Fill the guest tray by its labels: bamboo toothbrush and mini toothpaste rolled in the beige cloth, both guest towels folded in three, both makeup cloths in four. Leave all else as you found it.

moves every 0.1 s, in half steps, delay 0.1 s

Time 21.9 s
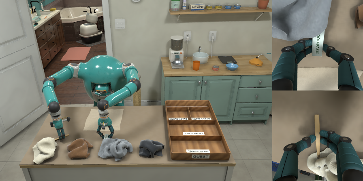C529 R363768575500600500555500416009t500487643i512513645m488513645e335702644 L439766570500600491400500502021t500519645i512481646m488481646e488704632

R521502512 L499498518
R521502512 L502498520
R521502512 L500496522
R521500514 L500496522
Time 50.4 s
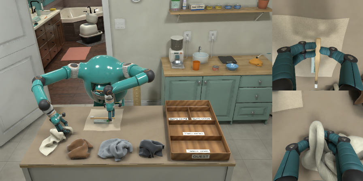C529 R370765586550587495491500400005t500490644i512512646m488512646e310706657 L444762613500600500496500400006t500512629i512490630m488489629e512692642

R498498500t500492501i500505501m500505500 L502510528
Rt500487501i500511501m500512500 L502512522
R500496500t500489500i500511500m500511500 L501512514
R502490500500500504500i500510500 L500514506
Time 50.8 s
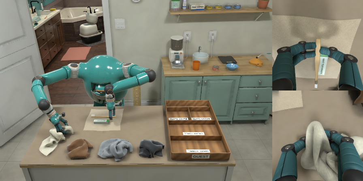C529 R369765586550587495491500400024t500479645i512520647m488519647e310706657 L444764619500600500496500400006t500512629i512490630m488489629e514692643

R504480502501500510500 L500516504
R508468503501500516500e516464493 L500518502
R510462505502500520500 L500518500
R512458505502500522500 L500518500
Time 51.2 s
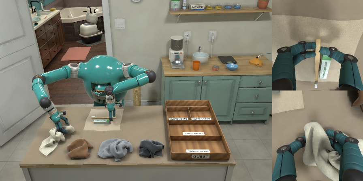C529 R370759587542591496491499400044t500469645i512529647m488529647e313699655 L444767620500600500496500400006t500512629i512490630m488489629e514694643

R510460505504500524500 L500518502
R508466505504500520500 L500514500
R506474504501500514500 L500510500
R504486502
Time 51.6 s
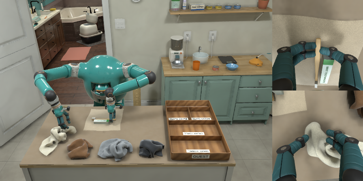C529 R372751588528596497491500400044t500469645i512530647m488529647e318693653 L444771620500600500496500400006t500512629i512490630m488489629e514696642

R502496500500500502500
R500500500
hold
Rt500501500i500499500m500499500 Lt500488493i500510494m500510496
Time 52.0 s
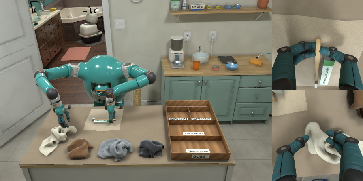C529 R372750588526597497491500400044t500469645i512530647m488529647e318692653 L444771620500600500496500400006t500512629i512490630m488489629e514696642

R508498501500500502500t500504499i500496499m500497499 Lt500491495i500507496m500507497
R518498505500498506500t500503500i500497500m500497500 Lt500494497i500505497m500505498
R529498508501496510500t500505499i500496499m500496499 Lt500498499i500502499m500502499
R533496508501498510500t500502500i500498500m500497500 Lt500501500i500501500m500500499
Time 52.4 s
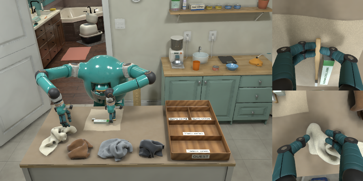C529 R376750589522598498492500400038t500472645i512527646m488527646e321691652 L444771620500600500496500400007t500513630i512489630m488488630e514696642

R535494509501498510500t500503500i500497500e531480490 Lt500502499i500499500m500499499
R537496509501496512500t500508498i500493499m500494499 Lt500500499i500500499m500500499
R539498511501496514500t500501500i500499500m500499500 L502494500t500500499i500499499m500499499
R539502511501498514500t500506499i500495499m500495499 L502488498t500503500i500496500m500496500
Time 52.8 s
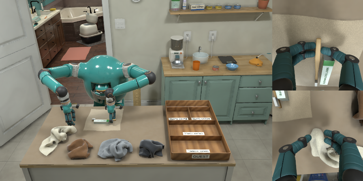C529 R383749591514599499494500400028t500477644i512522646m488523646e327689650 L444771620500600500496500400010t500515629i512488630m488487630e514696642

R543504511501498514500t500499502i500500501m500499501 L500476498t500508500i500490500m500491500
R545508511501498514500t500502500i500498500m500498500 L500466498t500505500i500494501m500495501e500478506
R543510511501498512500t500499501i500500501m500500501 L502464498t500505500i500494501m500495501
R539510511501500510500 L504466498t500502500
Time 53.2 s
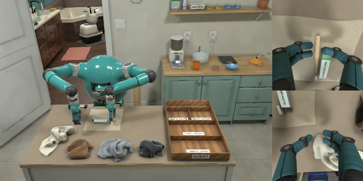C529 R393751593503600500496500400026t500478645i512521646m488521646e339687646 L445764620500600500496500400023t500521629i512481630m488481630e514692643

R533510512500500506500 L503470492i500498500
R527510510 L505476486
R523510510 L508482475m500499500
R523510510 L510482467
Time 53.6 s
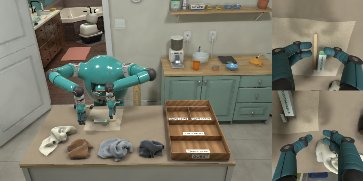C529 R399753596500600500496500400026t500478645i512521647m488521647e343688645 L446759617500600500495500400026t500523629i512479631m488479631e515690644

R521510506 L511484463
R516510505 L509486463
R512508505 L508490469
R510504505 L506492477
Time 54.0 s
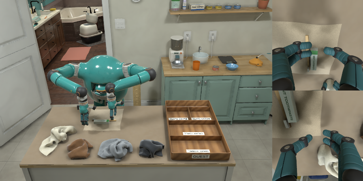C529 R403755597500600500496500400026t500478645i512521647m488521647e346688644 L448756609500600501496501400027t500523629i512479631m488479631e514690644

L503496488
hold
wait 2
Lt500502502i500498502m500498502
R500502500 Lt500512511i500487511m500487511
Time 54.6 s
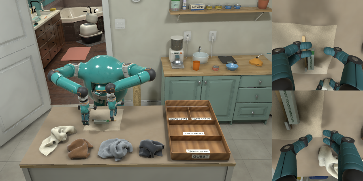C529 R404755598500600500496500400026t500478645i512521647m488521647e346689644 L448755608500600500496500400027t500523629i512479631m488479631e514690644

Lt500529517i500468517m500468517
Lt500542514i500459514m500459514
Lt500540506i500464506m500464506
hold
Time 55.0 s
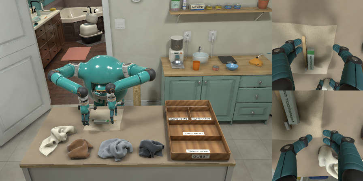C529 R404755598500600500496500400026t500478645i512521647m488521647e346689644 L448755608500600500496500400095t500556647i512445648m488444648e514690644

Lt500512498i500487498m500487498
Lt500504499i500493499
hold
L500500498t500498500i500502500m500502500
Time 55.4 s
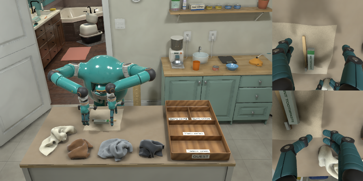C529 R404755598500600500496500400026t500478645i512521647m488521647e346689644 L448755608500600500496500400126t500575646i512426647m488427647e514690644

L502502494t500491503i500508502m500508502
R502502500 L501504492t500493500i500507500m500505500
R502504500e504492502 L501504490500498500500t500497499i500503499m500504499
R502506500t500501500m500499500e502496502 L501504488t500493498i500509499m500509499
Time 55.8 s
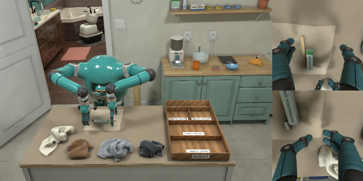C529 R404755598500600500496500400026t500478645i512521647m488521647e346689644 L448756606500600500496500400117t500567647i512434648m488433647e513691643

R502504500 L503504486t500492499i500510499m500510499
R502506500 L503504486t500491500i500511500m500512500
R502504500 L503504484t500492500i500511500m500512500
R502508500i500499500 L503508484t500494500i500512500m500512500
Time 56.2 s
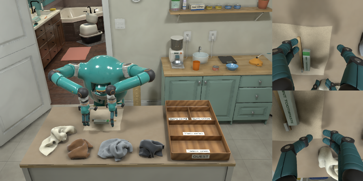C529 R404757597500600500496500400025t500479645i512521647m488521647e347689644 L449757603500600500496500400095t500558646i512446647m488446647e512692642

R502508500 L503508486t500494500i500512500m500512500
R502508500 L501508486t500493500i500512500m500512500
R500508500 L501508486t500492500i500512500m500512500
R500514500 L501514486t500491500i500512500m500512500e494500496
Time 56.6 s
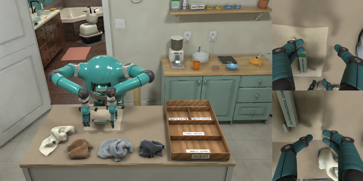C529 R405758597500600500496500400025t500479645i512520647m488520647e347690644 L449758599500600500496500400073t500550646i512460647m488460647e511693641

R500522500 L501522486498498500500t500491500i500512500m500512500
R500526500 L501526488t500491500i500512500m500512500
R500528500 L503528490t500491500i500512500m500512500
R500522500 L502522494t500488500i500505500m500505500
